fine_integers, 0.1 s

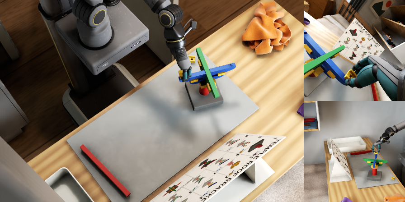R 484 103 1057, 0 0 -100, 94 -35 0, 22, tips 14 23 106, 18 58 107, 3 57 107. Camera 1000 -398 2268, -37 26 -89, 62 78 -3
48410,10257,105714,25798,17834,14,2222,1393,2279,10616,1757,5815,10674,301,5707,10660

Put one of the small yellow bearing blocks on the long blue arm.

48482,10375,105565,25864,17739,80,758,1446,4676,9884,1710,4650,10413,349,4784,10343
